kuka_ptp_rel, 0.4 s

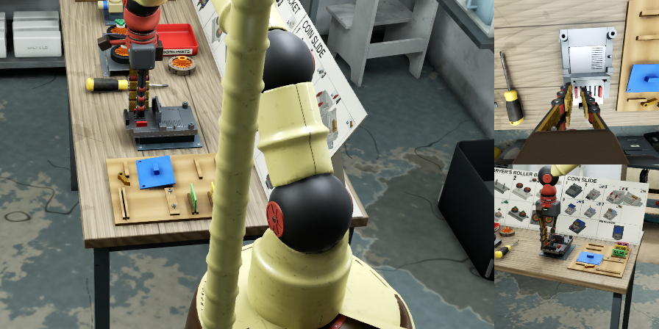R joints 6 42 18 68 0 52 104, 751 -72 67, 1 0 -100, -94 33 -1, 18. Torso joints 254. Base. Camera -681 656 1113, 65 -48 -60, -53 -84 10

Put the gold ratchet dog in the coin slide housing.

PTP_REL {A1 -0.10, A2 -1.37, A3 -0.41, A4 0.47, A5 -0.06, A6 1.33, A7 -0.38}
GRIP(17.4)
